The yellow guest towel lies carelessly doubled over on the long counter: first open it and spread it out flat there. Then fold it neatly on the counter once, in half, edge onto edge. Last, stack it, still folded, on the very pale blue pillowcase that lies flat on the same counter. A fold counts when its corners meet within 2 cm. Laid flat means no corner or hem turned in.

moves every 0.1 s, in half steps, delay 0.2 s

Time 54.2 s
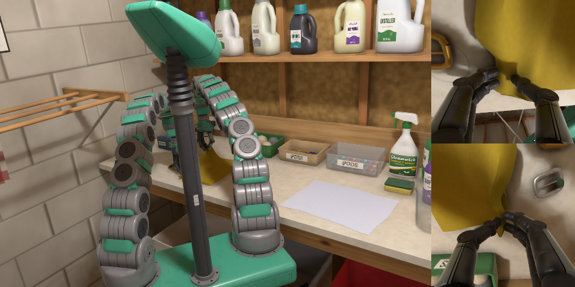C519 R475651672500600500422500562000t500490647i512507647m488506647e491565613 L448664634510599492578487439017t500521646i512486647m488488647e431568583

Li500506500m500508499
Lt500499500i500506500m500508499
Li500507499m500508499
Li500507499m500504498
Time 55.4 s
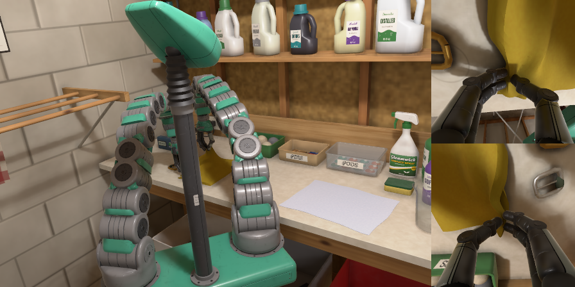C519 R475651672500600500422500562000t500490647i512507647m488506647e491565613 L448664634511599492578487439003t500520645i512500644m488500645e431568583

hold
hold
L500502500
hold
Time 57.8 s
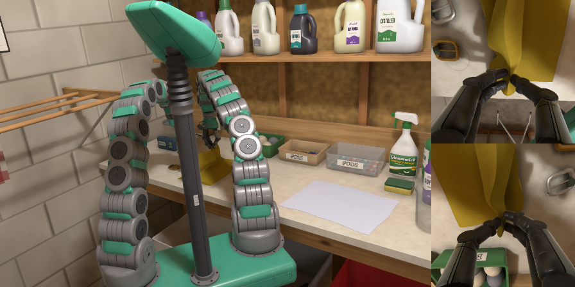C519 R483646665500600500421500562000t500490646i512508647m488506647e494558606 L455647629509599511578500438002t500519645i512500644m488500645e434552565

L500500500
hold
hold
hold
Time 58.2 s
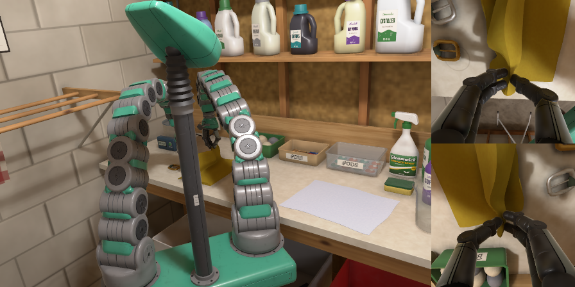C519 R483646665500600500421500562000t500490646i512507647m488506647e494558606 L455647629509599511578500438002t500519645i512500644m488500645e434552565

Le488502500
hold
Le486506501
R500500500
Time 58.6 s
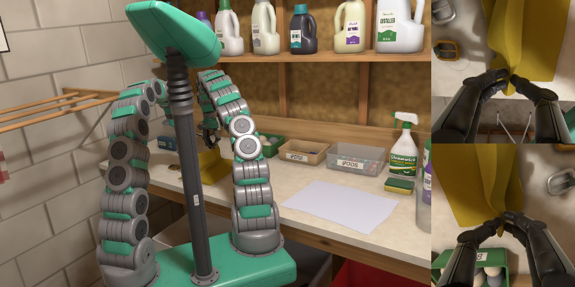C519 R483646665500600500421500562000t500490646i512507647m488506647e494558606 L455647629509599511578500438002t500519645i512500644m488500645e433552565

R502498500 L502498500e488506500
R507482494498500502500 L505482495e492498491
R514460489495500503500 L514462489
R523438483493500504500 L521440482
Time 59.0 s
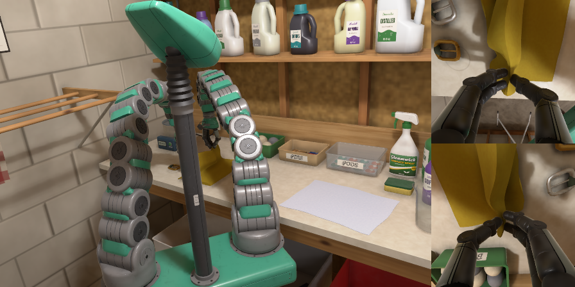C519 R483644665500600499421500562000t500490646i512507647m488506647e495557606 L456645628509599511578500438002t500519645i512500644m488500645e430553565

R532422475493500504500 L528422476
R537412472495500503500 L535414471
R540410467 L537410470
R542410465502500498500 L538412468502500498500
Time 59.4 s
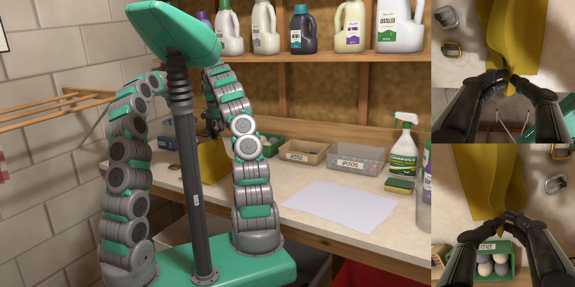C519 R490628660497600495421500562000t500490646i512508647m488506647e502549602 L462629623509599511578500438002t500519645i512500644m488500645e434544558

R543412463505500493500 L542416467503500495500
R545414462510500490500 L543418463503500493500
R547414460518500486500 L545420462506500489500
R547416458521500482500e483450405 L549422461507500486500
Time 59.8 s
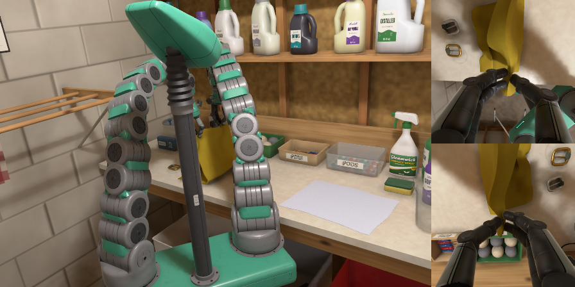C519 R499609652501600500422500562000t500490646i512508647m488506647e506537589 L471610616512598514578499438002t500519645i512500644m488500645e437535548

R549420458521500482500 L549422460509500486500
R551422457521500483500 L551424457509500486500
R552422453521500483500 L552428455509502486500
R556428452518500486500 L554430454513500485500
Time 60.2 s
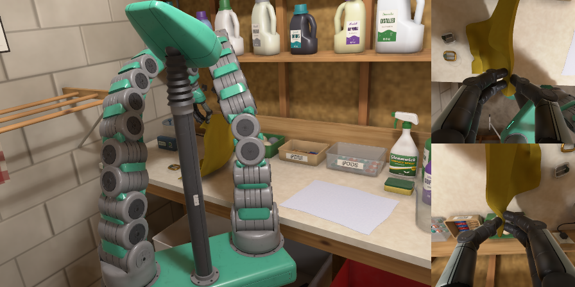C519 R510591643513598517421499562000t500490646i512507647m488506647e503526568 L482592607521596521578496438002t500519645i512500644m488500645e437528537

R556426452516500489500 L556430452516500487500
R558428452514500489500 L558432452516500489500e502476438
R560434451512500489500i500473485 L559436449518500488500
R561436449513500491500 L561436447520500488500
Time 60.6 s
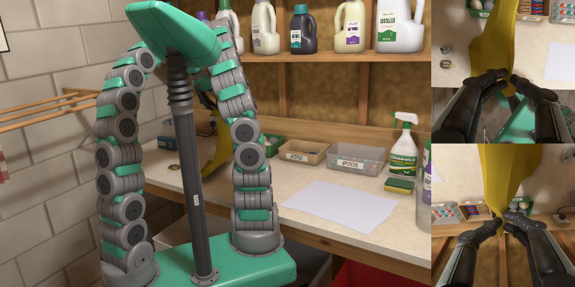C519 R523575633521593530421498561000t500491646i512507647m488506647e504519549 L495577597530590531578496437002t500519645i512500644m488500645e438522523

R561438447515500491500 L561440447520498486500
R563442449515500491500 L561446447517500484500
R567440446517500493500 L562444445515502483500
R565448448515500493500 L563448447512502479500
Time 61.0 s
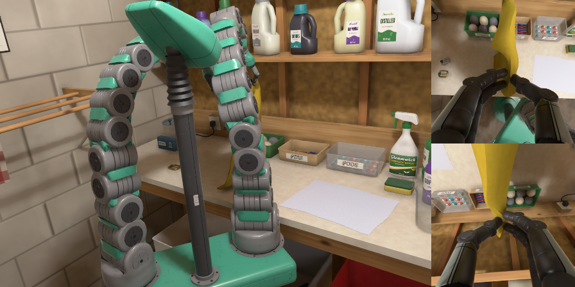C519 R537561621526588540421496561000t500491646i512507647m488506647e509515532 L509563585538581544578497437002t500519645i512500644m488500644e441518507

R565454448515500493500 L561454449509504476500
R565458448515500493500e515496432 L563458449509506474500
R565462450515500493500 L563462447509506472500
R565464448517500493500 L561466447510506469500
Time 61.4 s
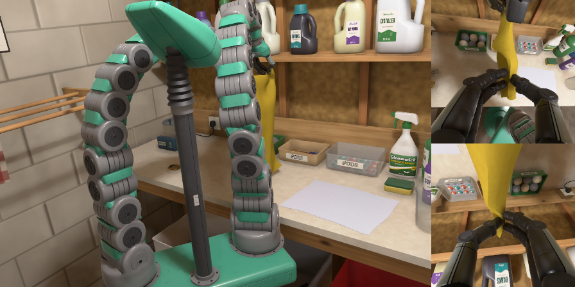C519 R551550610530581550420492560000t500491646i512507647m488506647e514512516 L523552574552570549575490435002t500519645i512500645m488501644e442516497

R562468451517500494500 L557468448510506467500i500519488m500520489
R553476461513500495500 L547474458507506472500
R539484472509500496500 L534486469504506481500
R522494485 L519490482504504487500
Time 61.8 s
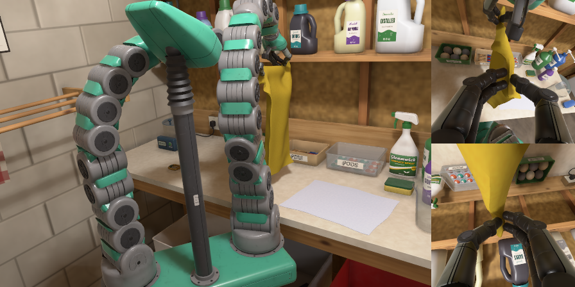C519 R564542599532573560419488558000t500491646i512507647m488506647e520513502 L536545563567554550569478431002t500519645i512499645m488502644e441517489

hold
R503502504500500498500
hold
hold
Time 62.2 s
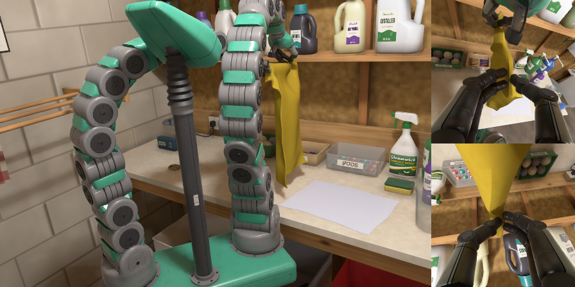C519 R567541597533572561419488558000t500491646i512507647m488506647e521513499 L539544561571550550567475430002t500519645i512499645m488502643e440518488

hold
hold
hold
hold
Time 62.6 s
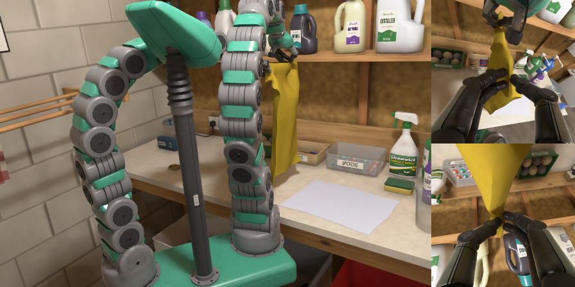C519 R567541597533572561419488558000t500491646i512507647m488506647e521513499 L539544561571550550567475430002t500519645i512499645m488502643e440518488

hold
hold
hold
hold
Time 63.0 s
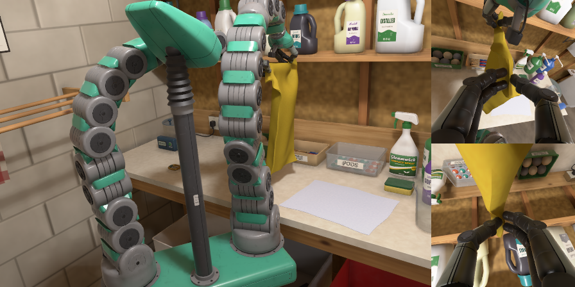C519 R567541597533572561419488558000t500491646i512507647m488506647e521513499 L539544561571550550567475430002t500519645i512499645m488502643e440518488

hold
hold
hold
hold
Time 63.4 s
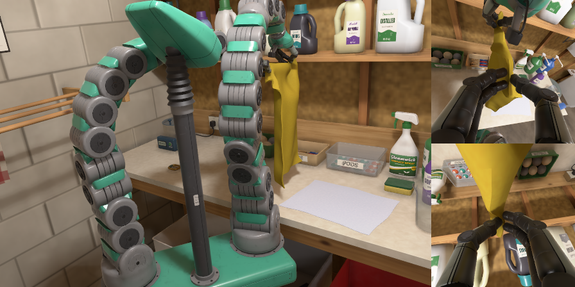C519 R567541597533572561419488558000t500491646i512507647m488506647e521513499 L539544561571550550567475430002t500519645i512499645m488502643e440518488

hold
hold
hold
hold
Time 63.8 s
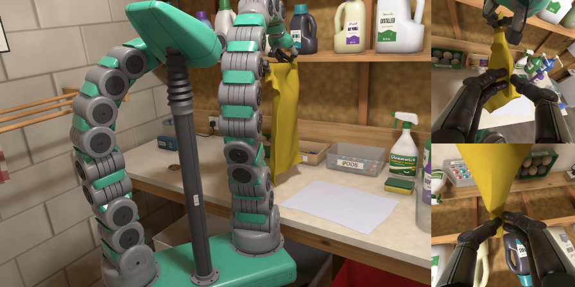C519 R567541597533572561419488558000t500491646i512507647m488506647e521513499 L539544561571550550567475430002t500519645i512499645m488502643e440518488

hold
hold
hold
hold
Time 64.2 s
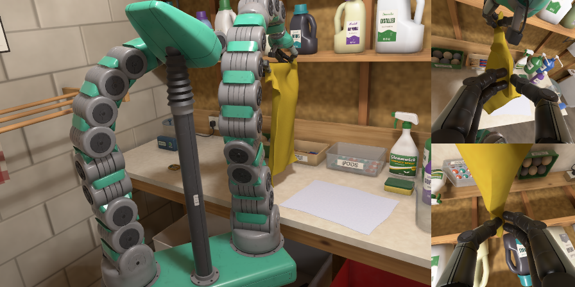C519 R567541597533572561419488558000t500491646i512507647m488506647e521513499 L539544561571550550567475430002t500519645i512499645m488502643e440518488

hold
hold
hold
hold
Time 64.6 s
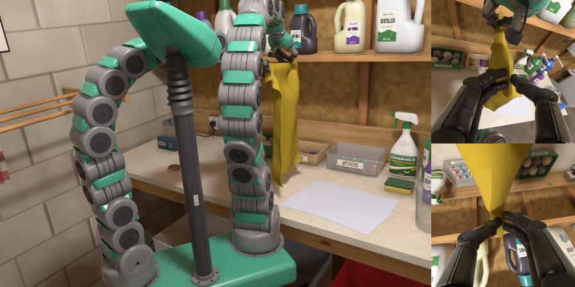C519 R567541597533572561419488558000t500491646i512507647m488506647e521513499 L539544561571550550567475430002t500519645i512499645m488502643e440518488

hold
hold
hold
hold
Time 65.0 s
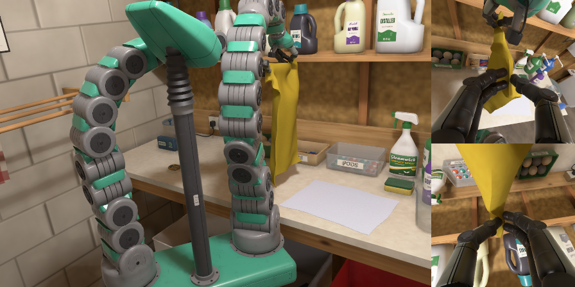C519 R567541597533572561419488558000t500491646i512507647m488506647e521513499 L539544561571550550567475430002t500519645i512499645m488502643e440518488

hold
hold
hold
hold
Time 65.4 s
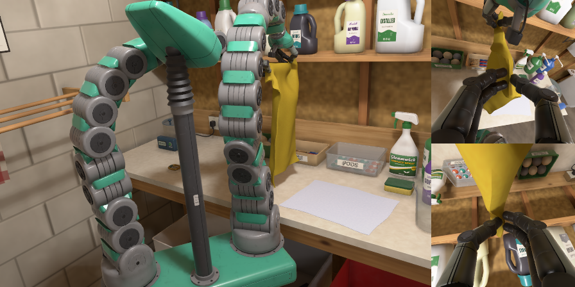C519 R567541597533572561419488558000t500491646i512507647m488506647e521513499 L539544561571550550567475430002t500519645i512499645m488502643e440518488

hold
hold
hold
hold
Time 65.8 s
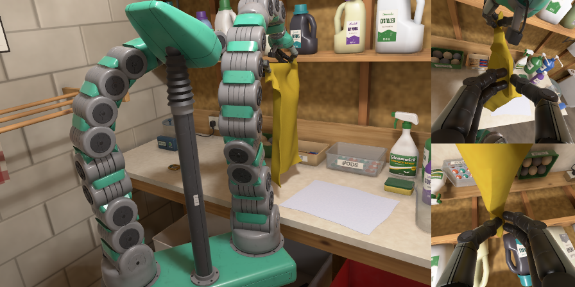C519 R567541597533572561419488558000t500491646i512507647m488506647e521513499 L539544561571550550567475430002t500519645i512499645m488502643e440518488

hold
hold
hold
hold
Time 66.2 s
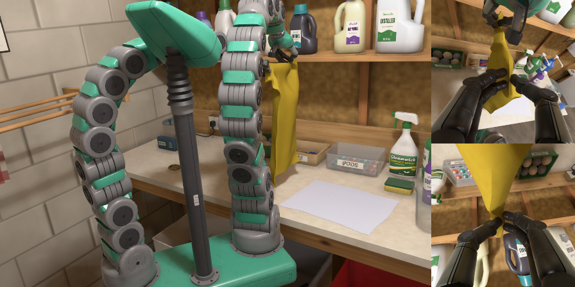C519 R567541597533572561419488558000t500491646i512507647m488506647e521513499 L539544561571550550567475430002t500519645i512499645m488502643e440518488

hold
hold
hold
hold
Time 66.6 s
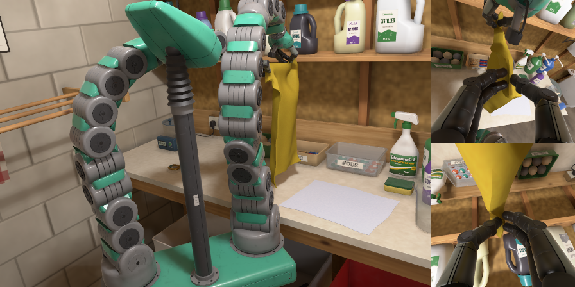C519 R567541597533572561419488558000t500491646i512507647m488506647e521513499 L539544561571550550567475430002t500519645i512499645m488502643e440518488

hold
hold
hold
hold
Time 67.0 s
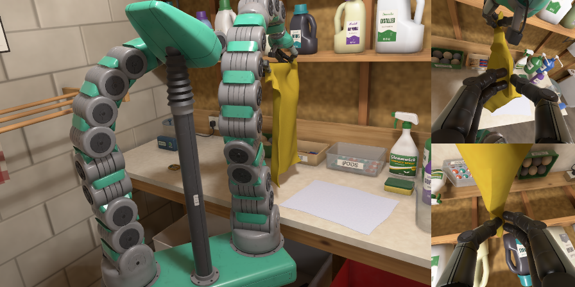C519 R567541597533572561419488558000t500491646i512507647m488506647e521513499 L539544561571550550567475430002t500519645i512499645m488502643e440518488

hold
hold
hold
hold
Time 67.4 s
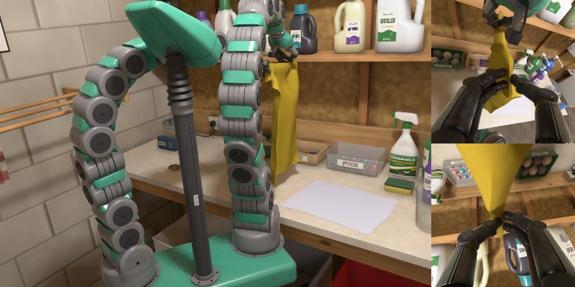C519 R567541597533572561419488558000t500491646i512507647m488506647e521513499 L539544561571550550567475430002t500519645i512499645m488502643e440518488

hold
R499528506 L496524501499500504500
R497552507500498502500 L493548504496500509500
R492564512501498504500 L487562509493498514500e505506515
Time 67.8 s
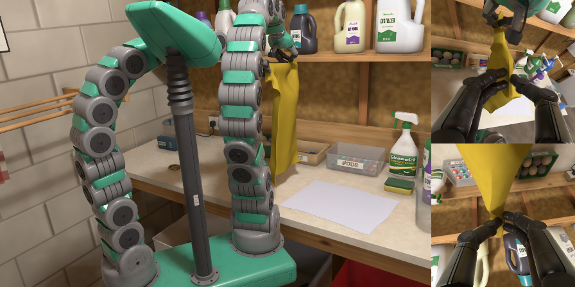C519 R567543597533572561419488558000t500491646i512507647m488506647e521514499 L539546561570551550567476430002t500519645i512499645m488502643e440518488

R484572520497498507500 L480568514490498520500
R471566528496496511500 L468564525487498527500
R460564535495496513500 L458560535486496531500
R453564540491498508500 L453564540488496531500
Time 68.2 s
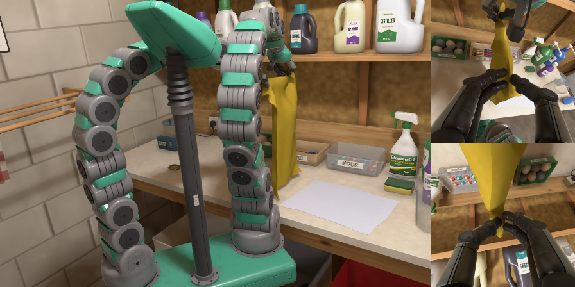C519 R563557600529574560419485557000t500491646i512506647m488506647e521517500 L535560564561564546571481432002t500519645i512500645m488501644e443519492

R448566545488500502500 L449566543489496529500
R446568546481504498500 L447564543489496525500m500520488
R444568548477504497500 L447564543490496522500
R444568548479502498500 L447566543490498520500
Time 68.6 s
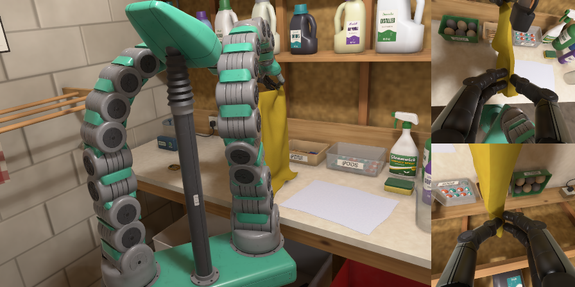C519 R552572609528581552420489559000t500491646i512506647m488506647e515518512 L524574573545579541576490436002t500519645i512500644m488501645e446520501

R446568546480502502500e459516582 L446566544487498519500
R446570546479502508500 L446566546487500517500
R446568546480500514500 L446568546485500515500
R448568547481498518500 L446568544482500514500
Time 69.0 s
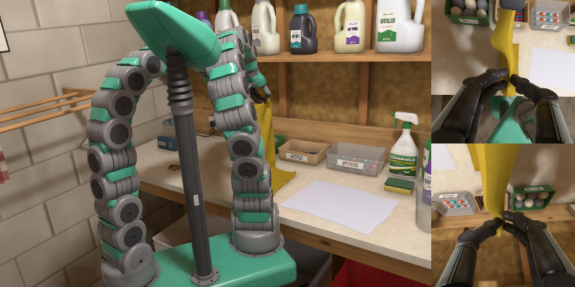C519 R540587619528588538422498562000t500491646i512506647m488506647e506521531 L511589583533588534577495437002t500519644i512500644m488500645e446523512

R450570547482498522500 L447570543482502512500e487526576
R450572545482498522500 L446570544482502510500
R450570545484498520500 L447568543484500509500
R450568545487498515500 L447566541488500511500
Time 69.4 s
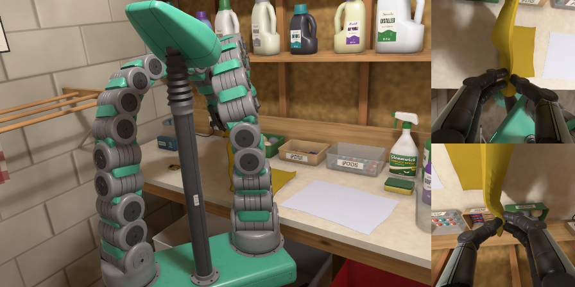C519 R528603629514596524421496562000t500491646i512507647m488506647e510525550 L499605592525594521577493437002t500519644i512500644m488500645e443529528

R451566542490498512500 L449568539492500510500
R453566540492500512500 L451566539493500507500
R453566540494500509500 L451562539493500507500
R453566540493500507500 L451562539493500506500
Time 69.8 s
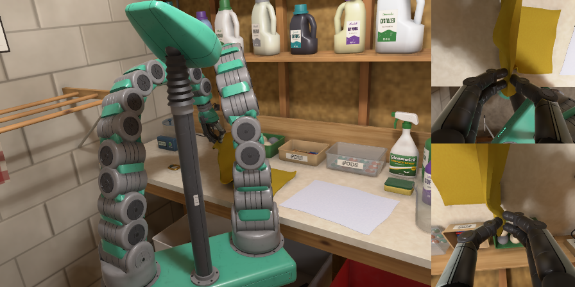C519 R517618638504599515422494562000t500491646i512507647m488506647e510531567 L488620601519597513578493437002t500519644i512500644m488500645e441536540

R453566540493498507500 L451564540493500506500
R453564540493498507500 L451564540495500507500
R451564540493500506500 L453560538497500507500
R455556540493500506500 L454552534497500507500
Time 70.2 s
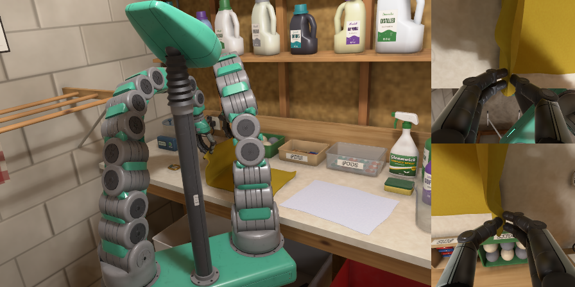C519 R506632647499600508421494562000t500491646i512507647m488506647e507540582 L477634610515599508578493438002t500519644i512500644m488500645e438543552

R458550537493500504500 L459546531497500507500
R458546535490500502500 L463544530497500507500
R458544537490500500500 L463540528498500509500
R458544537490500500500 L463538528
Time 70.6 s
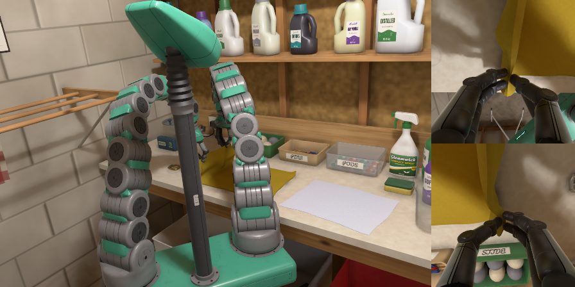C519 R496644655497600501422497562000t500491646i512507647m488506647e503550596 L467645617510599505578495438002t500519644i512500644m488500645e436550560

R460542535490500502500 L463540528499500504500
R464536534 L465536528
R469534527 L468530525500500502500
R475532519 L475528519
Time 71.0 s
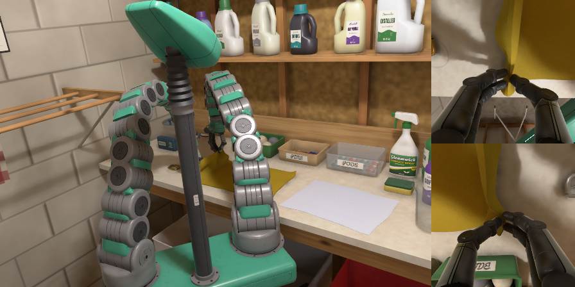C519 R487653662497600494422502562000t500491646i512507647m488506647e499561609 L459654623507600503578497438001t500519644i512500644m488500645e435556567

R486530511 L484530513
R496530503500500500500 L495528503
R502526500 L502526498e496514503
R502516500 L504516497e496510501
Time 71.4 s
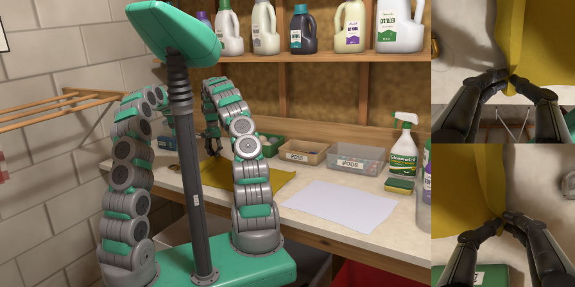C519 R484660665497600494422501562000t500491646i512507647m488506647e497566612 L455660626506600504578497438001t500519644i512500644m488500645e433560571

hold
hold
L500502498500500502500
hold
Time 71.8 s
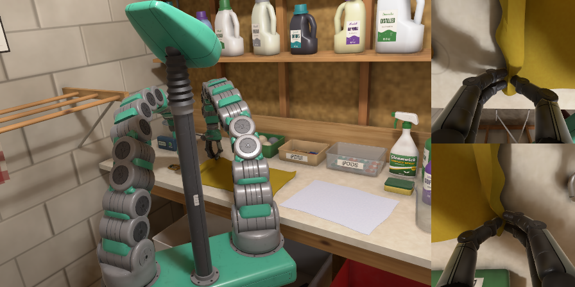C519 R484662665497600494422501562000t500491646i512507647m488506647e497566612 L455662626506600504578497438001t500519644i512500644m488500645e432561571

Rt500532479i500474486 L502500498500500500500t500471485i500518489m500520488
Rt500521487i500485491m500485491 Lt500479490i500508494m500509493
Rt500498497i500506498m500506498 Lt500497498i500487501m500488500
Rt500481500i500520500m500521500 Lt500510501i500476502m500477502
